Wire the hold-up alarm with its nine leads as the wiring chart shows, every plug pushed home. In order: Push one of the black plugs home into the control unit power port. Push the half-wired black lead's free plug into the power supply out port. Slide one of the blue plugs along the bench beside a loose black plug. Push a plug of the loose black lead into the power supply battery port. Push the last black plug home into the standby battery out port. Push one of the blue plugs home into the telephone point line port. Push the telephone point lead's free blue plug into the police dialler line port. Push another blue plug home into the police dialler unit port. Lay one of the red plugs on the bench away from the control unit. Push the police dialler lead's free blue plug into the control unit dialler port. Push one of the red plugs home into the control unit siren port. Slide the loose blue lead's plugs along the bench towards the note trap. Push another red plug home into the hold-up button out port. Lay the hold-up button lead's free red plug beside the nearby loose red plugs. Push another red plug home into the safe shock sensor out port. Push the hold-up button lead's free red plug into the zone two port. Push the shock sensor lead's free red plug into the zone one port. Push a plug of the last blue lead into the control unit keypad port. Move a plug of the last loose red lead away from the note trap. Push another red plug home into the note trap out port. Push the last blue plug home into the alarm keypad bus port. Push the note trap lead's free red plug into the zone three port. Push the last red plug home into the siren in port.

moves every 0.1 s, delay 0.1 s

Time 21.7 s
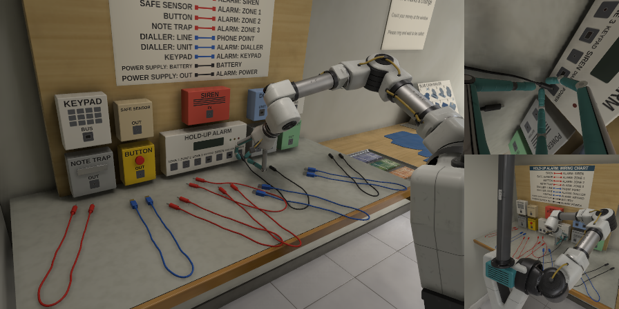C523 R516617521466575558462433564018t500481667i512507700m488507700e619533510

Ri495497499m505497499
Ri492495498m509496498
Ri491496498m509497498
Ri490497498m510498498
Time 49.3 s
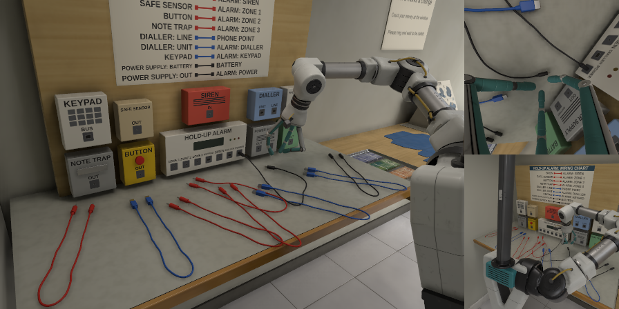C523 R547607516482594529448466579029t500481667i519511700m481511699e646534517

R500498499
hold
hold
R499503499500492500500e507503502
R499507501500484500500
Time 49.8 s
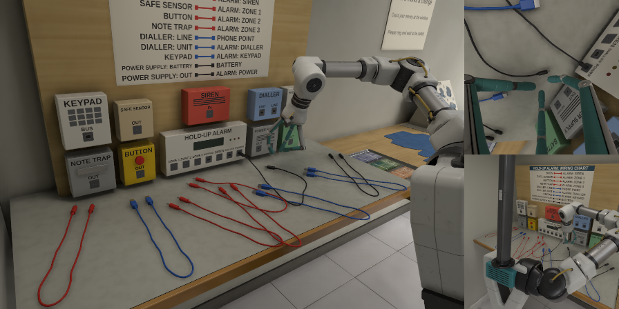C523 R546607516481594528447466578029t500481667i519511700m481511699e646534517

R499511502500478500500
R498514504500476500500
R497516504500475500500
R497517505500474500500
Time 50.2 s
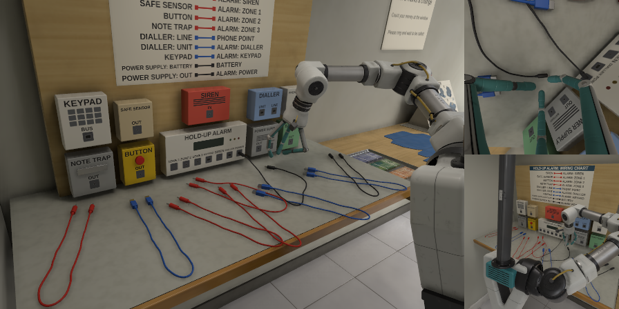C523 R545611517475594523429466562029t500481667i519511700m481511699e651539519

R498517505500474500500
R499516505500475500500
R499515504500476501500
R499513503500479501500
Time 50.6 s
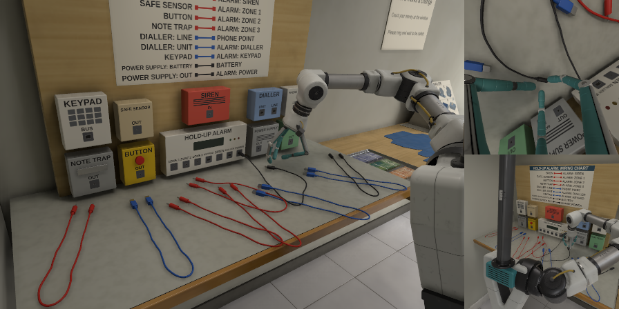C523 R545617518470594515415467540029t500481667i519511700m481511699e655546521

R499511502500485501500
R500510500
R500509499e500505501
R500508499e499501500
